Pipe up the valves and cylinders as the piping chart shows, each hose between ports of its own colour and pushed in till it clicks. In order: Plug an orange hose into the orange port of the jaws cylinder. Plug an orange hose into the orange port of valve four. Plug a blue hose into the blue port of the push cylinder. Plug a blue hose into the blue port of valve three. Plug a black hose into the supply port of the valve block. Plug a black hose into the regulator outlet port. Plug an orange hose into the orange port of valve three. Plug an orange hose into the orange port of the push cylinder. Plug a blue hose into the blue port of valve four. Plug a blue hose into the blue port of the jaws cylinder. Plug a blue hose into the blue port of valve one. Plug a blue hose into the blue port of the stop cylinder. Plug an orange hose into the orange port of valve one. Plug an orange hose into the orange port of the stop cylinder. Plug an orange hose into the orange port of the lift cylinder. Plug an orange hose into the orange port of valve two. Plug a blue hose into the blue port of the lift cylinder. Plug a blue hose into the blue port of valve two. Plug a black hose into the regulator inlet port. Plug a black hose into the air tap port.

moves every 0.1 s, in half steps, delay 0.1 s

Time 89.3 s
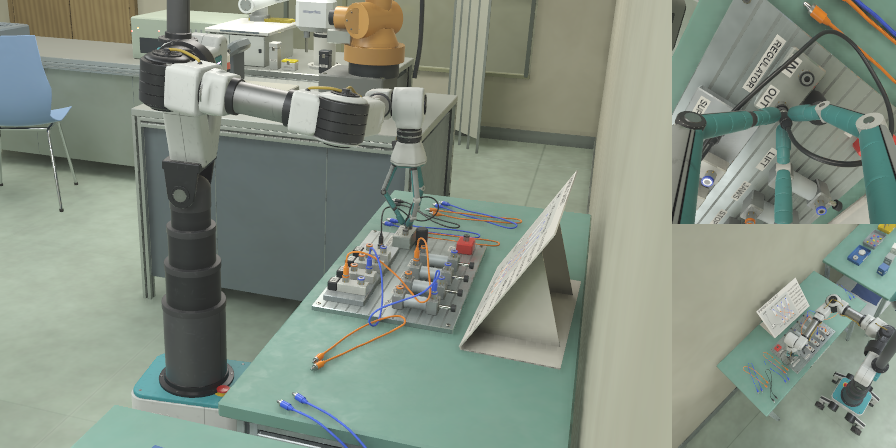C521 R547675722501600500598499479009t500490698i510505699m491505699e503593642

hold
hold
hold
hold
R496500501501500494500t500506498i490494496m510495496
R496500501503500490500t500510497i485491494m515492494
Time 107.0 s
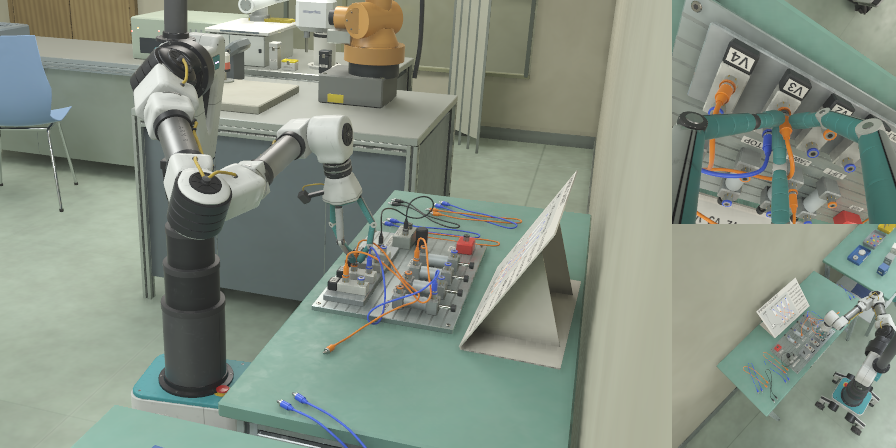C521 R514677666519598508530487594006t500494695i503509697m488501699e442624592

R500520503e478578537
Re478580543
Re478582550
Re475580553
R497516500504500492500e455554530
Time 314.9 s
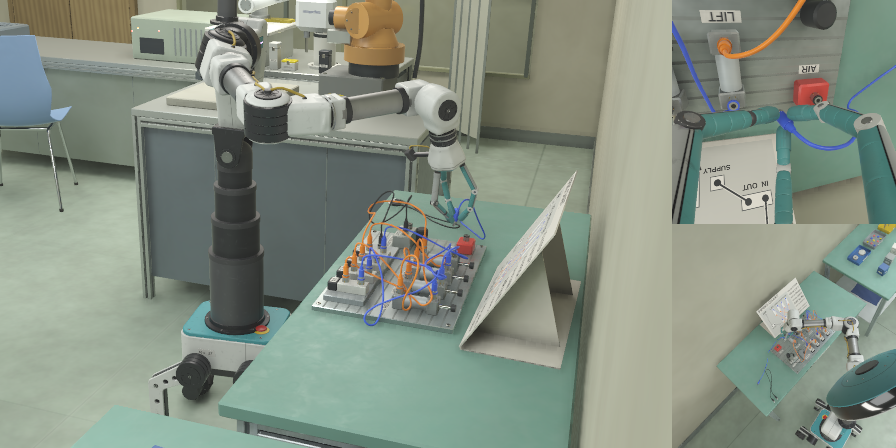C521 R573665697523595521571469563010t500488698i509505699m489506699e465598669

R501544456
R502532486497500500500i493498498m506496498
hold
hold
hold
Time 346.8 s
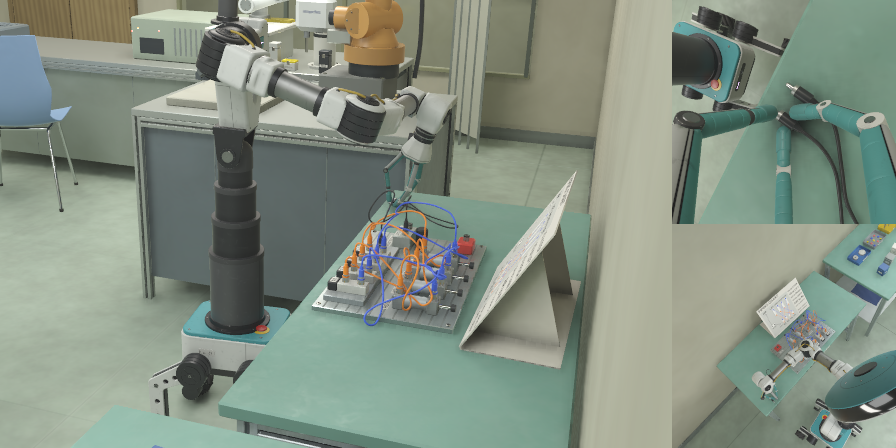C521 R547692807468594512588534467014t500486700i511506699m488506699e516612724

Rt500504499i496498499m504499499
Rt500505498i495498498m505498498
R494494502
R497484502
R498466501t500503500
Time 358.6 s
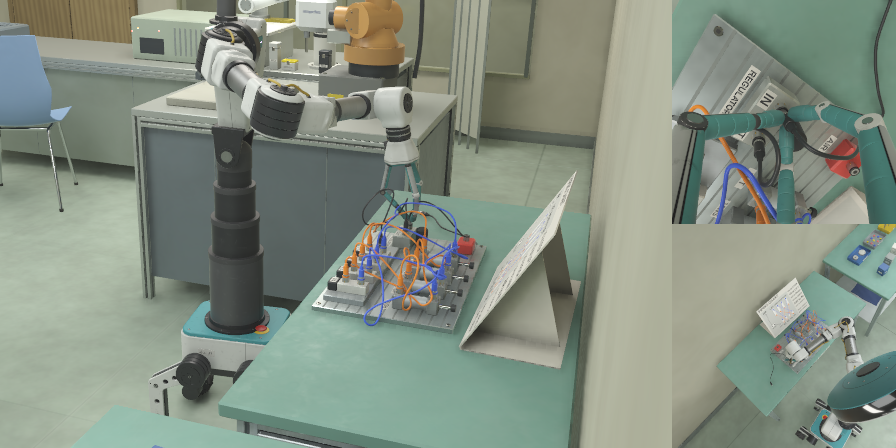C521 R550677733518598498597482482006t500494696i510506699m493507698e471597672

hold
R490518500502500493500t500512496i475485489m523483489
R487514500506500485500t500511497i477486490m521485490
R486512498507500479500t500510497i478487491m520485491
R486508498505500478500t500509497i479488491m519486491
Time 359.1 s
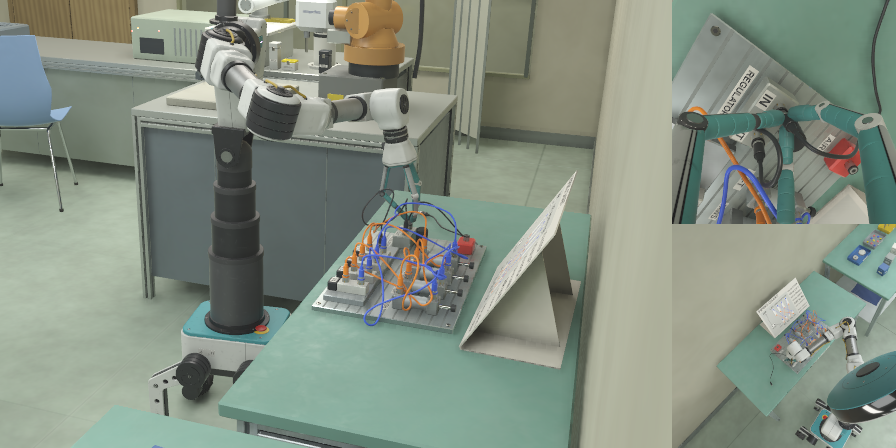C521 R550677733524597500595476481006t500494696i510505699m493507699e465598669

R490508500503500485500t500509497m518487492
Ri480489491m517487492
R496510501t500508497i480490492
R497514502
Rm517488493
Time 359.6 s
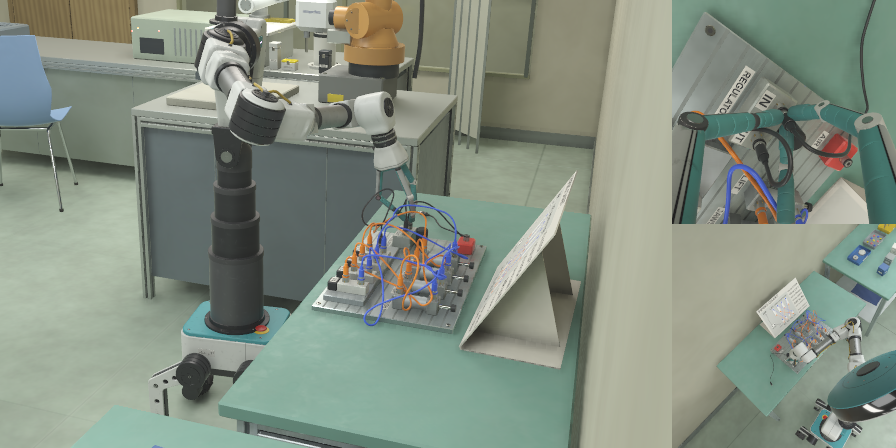C521 R550677733533594502593468481006t500493697i510505699m493507699e461599668

hold
R496514501
hold
hold
R498510501502500503500t500512496i475486489m522484489
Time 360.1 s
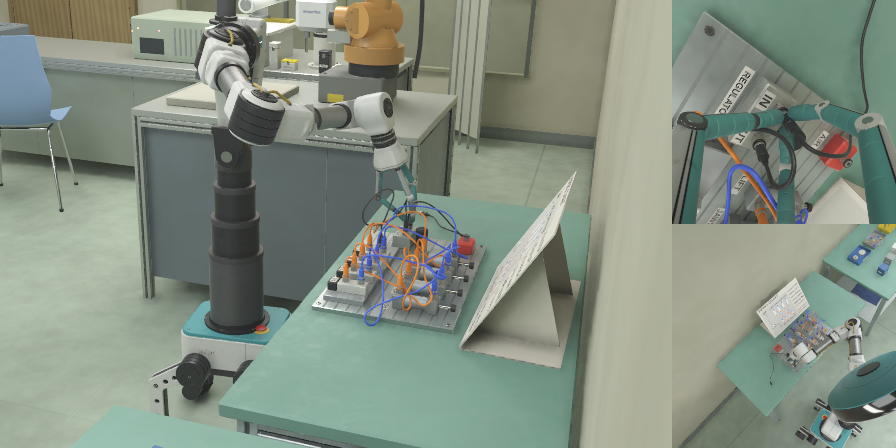C521 R550677733533594502593468481006t500493696i510505699m493507699e461599668

R498506501504500505500t500514495i473485488m524483488
R498504501
R498506501
R498512501500500503500
R498516501
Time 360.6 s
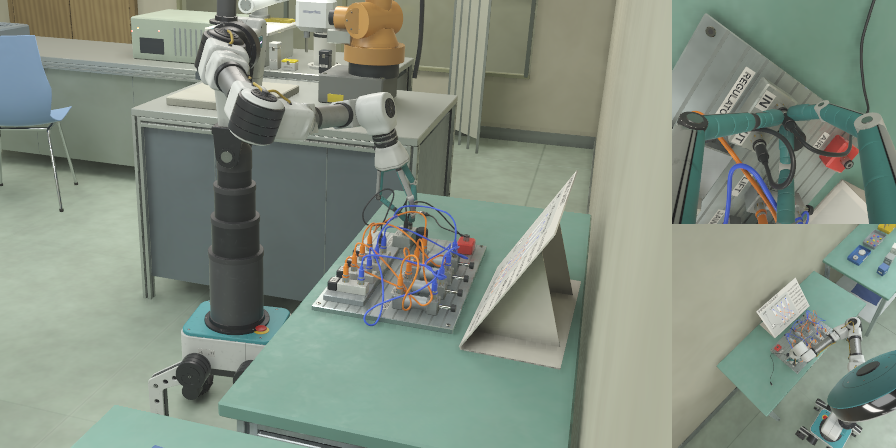C521 R550677733532595504593470480006t500493696i510505699m493507698e461599668

R497522502
R496526501
R496526501
hold
hold
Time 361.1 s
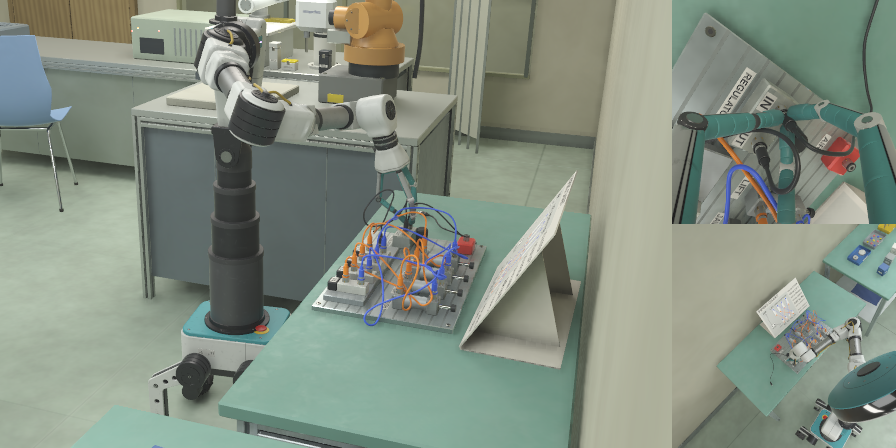C521 R550679733532595504593470480006t500494696i510505699m493508698e461599668

hold
R498516501
R498508501t500511496i476488489m520485490
R498498501500500500500t500502500i488494495m508491496
R498496501t500493502i500501499m496498500
Rt500491503i503504500m493501501
R497494502t500491503i503504501m492501502
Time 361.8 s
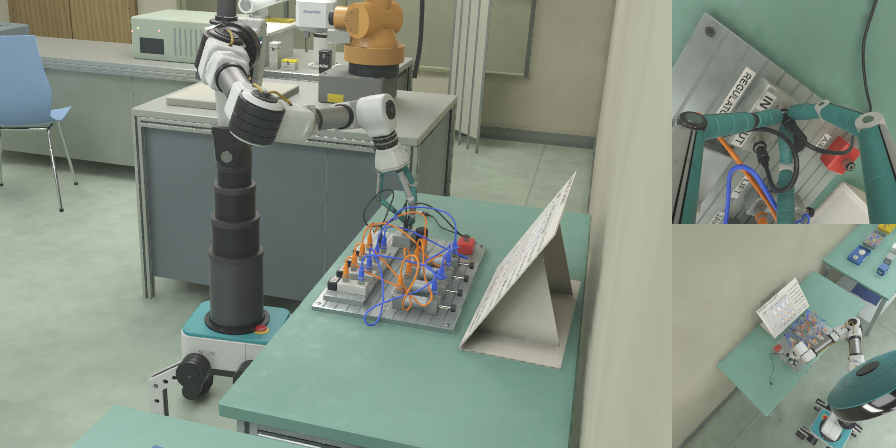C521 R550678733531595504593470480011t500489698i512505699m491507698e461599668

R498486501t500496501i503503501m495502501
R498472501i501501500m499501500
R500460503
R498446504e495472494
R499432506
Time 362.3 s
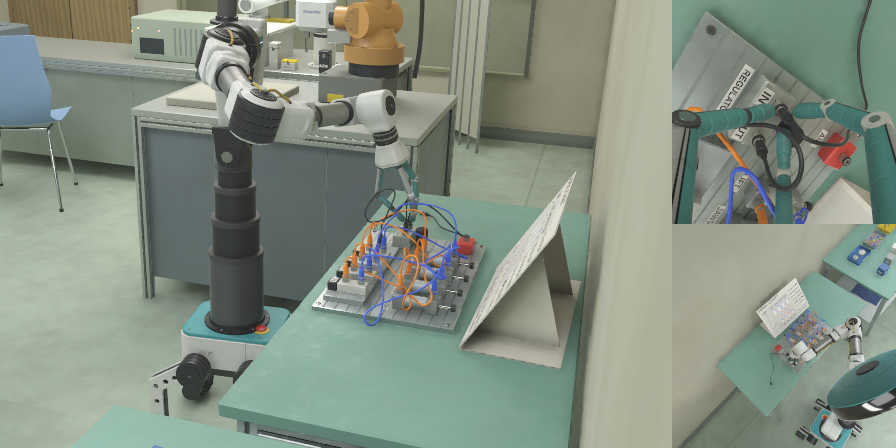C521 R550674732532595504593470480021t500483699i514509699m486509699e460597667

R504416515501502502500
R509406531504504505500
R521418560507510515500
R531440585510514523500
R539468604512518529500e619484557
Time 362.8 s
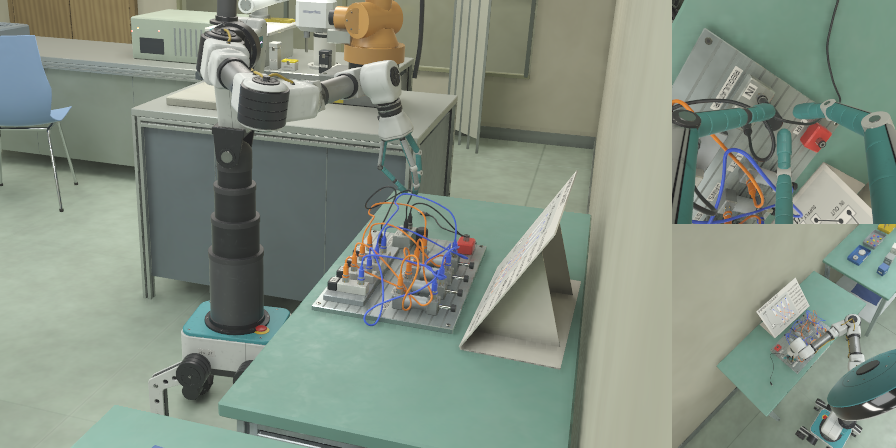C521 R552656739527596506594475476021t500483699i514509699m486509699e472590671

R542484612512520531500e619488567
R541492613512520531500e616492576
R542496615511520530500e608496583
R541502613508520529500
R541506613508520529500
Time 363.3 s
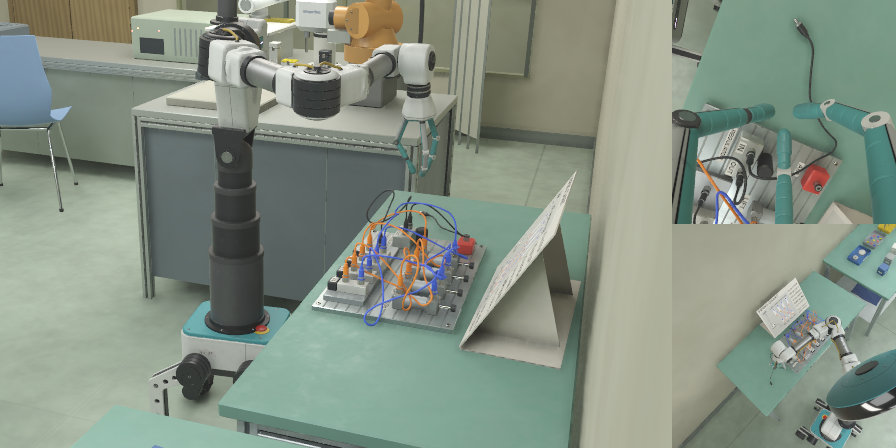C521 R560654764505599512592500460021t500483699i514509699m486509699e498588689

R536528604508520529500
R535552592508520529500
R526580566506520531500
R518600542506520531500
R508612519504516525500e519558546
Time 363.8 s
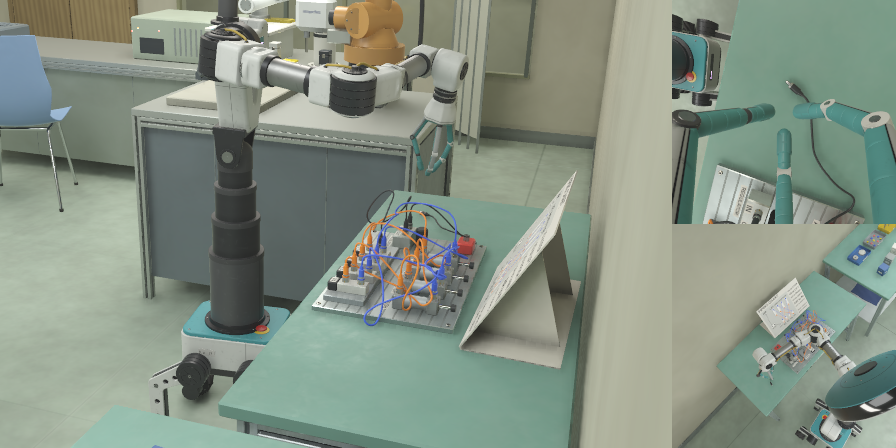C521 R566664784483597518581524447021t500483699i514509699m486509699e513596709

R503614508502512519500e508558537
R501594502500508510500e504544525
R498570501
R498538501
hold
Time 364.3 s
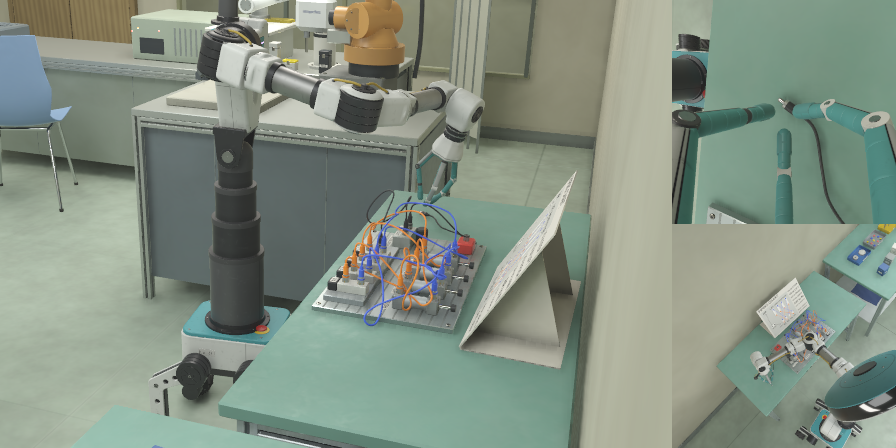C521 R567685786473594521574534442021t500483699i514509699m486509699e514605714

hold
hold
R498498501500500500500
Rt500502500i498499500m502498500
R502504503500502500500t500503499i496498499m504497499
R504512505500504500500t500504499i495497498m505497498
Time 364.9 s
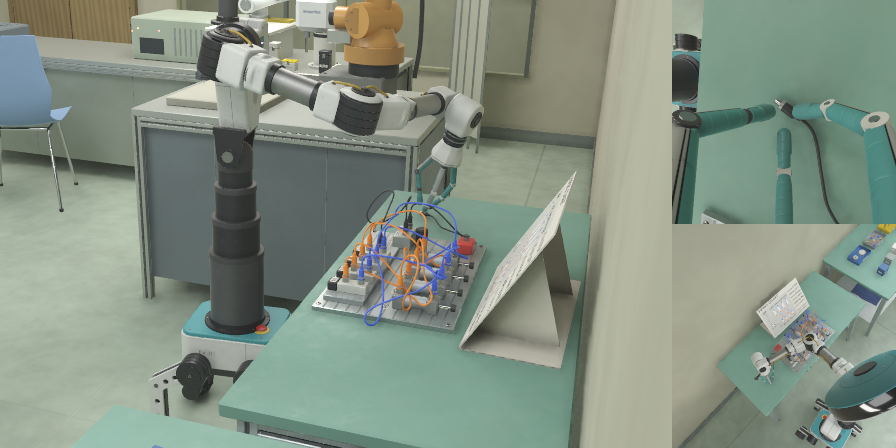C521 R567687786473594521574534442017t500485699i513508699m488507699e514605714

R504518505t500501500i500499500m501500500
R501520504t500502499i498498499m503498499
R498516504t500499501i502501501m498501501
R494510505t500502499i497499499m503498499
R494506505t500502500
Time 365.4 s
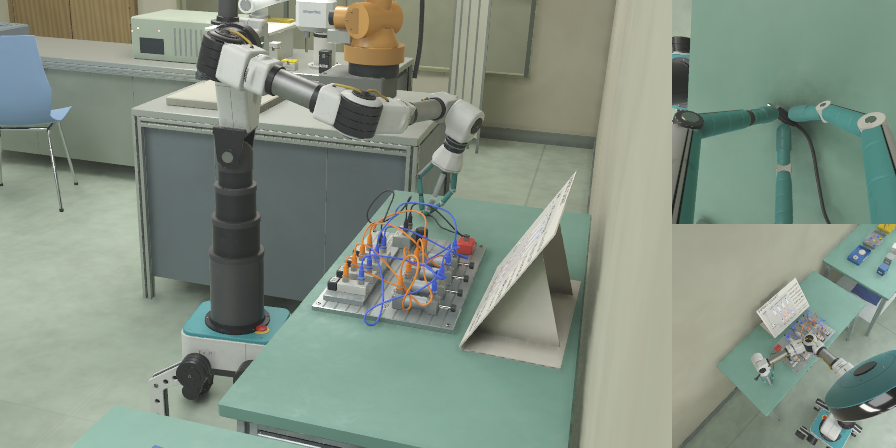C521 R567691786473594522573534441012t500487699i511506698m490506698e514608716

R492506506t500499501i502501501m498501501
Rm496503502
R492506506t500497502i503502502
R492506506t500498501
R492506506i498499500m503498500
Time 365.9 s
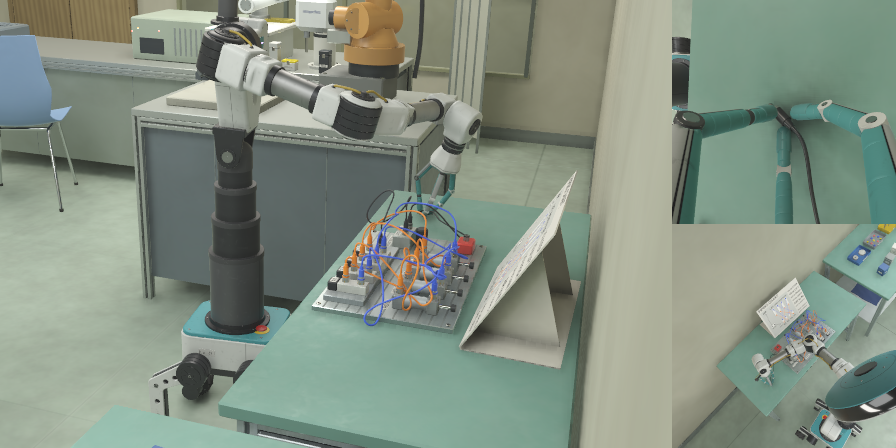C521 R566692787474594522573534441017t500486700i513508700m487507700e514608715

R491506507i495497500m505497500
R491504507m505497500
Rt500502499i499499499m502499499
Rt500506498i495498497m505497497
R495494504
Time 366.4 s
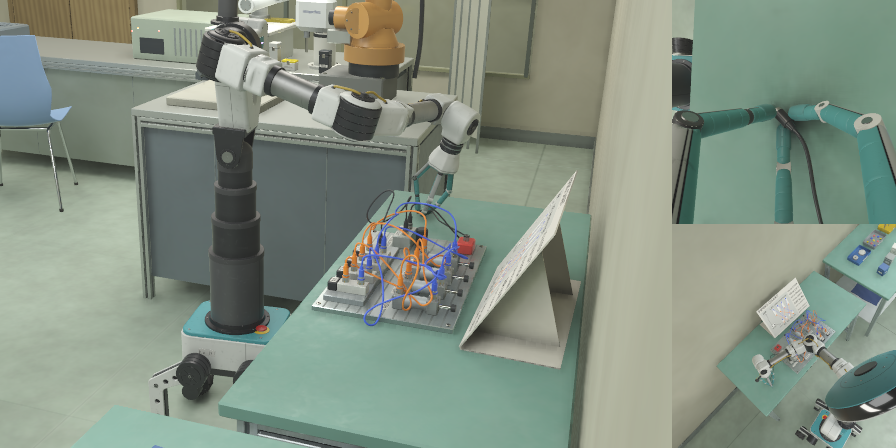C521 R565692788474594522573534441013t500485699i511506699m490505699e513609715

R497484502i495497498
R498466501t500504499
R498452501
R497460502
R497478502
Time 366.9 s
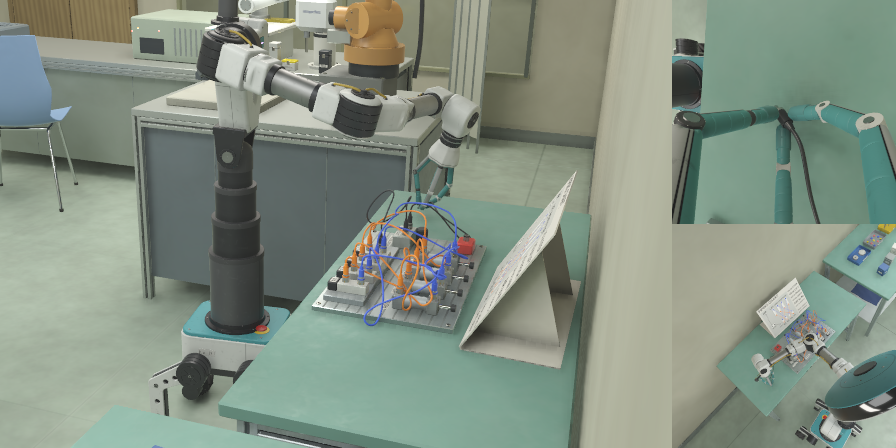C521 R565686788474594522573534441011t500487699i510506699m490505699e514606714

Ri494498498m506498498
hold
hold
R502472499i493497498m507497498
R505444496500498500500m508497498e503470495
